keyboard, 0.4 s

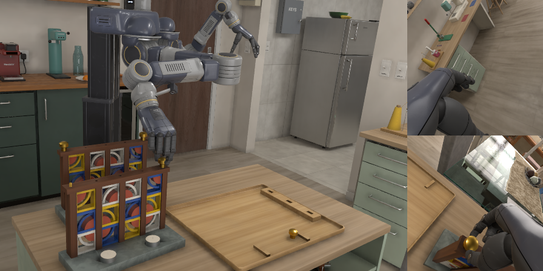R -83 375 1023, 1 100 0, 64 0 -77, 10, tips 12 30 124, 18 65 126, 7 44 77, -10 40 68, -21 39 61. L 200 160 1934, 0 100 0, -100 0 9, 96, tips 15 12 123, 21 -106 124, 4 -106 125, -13 -107 122, -28 -104 102. Base. Camera 604, 2 28 96, 100 -7 0

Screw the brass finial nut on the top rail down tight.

R> z6 thumb -1 -16 2 index -2 17 3
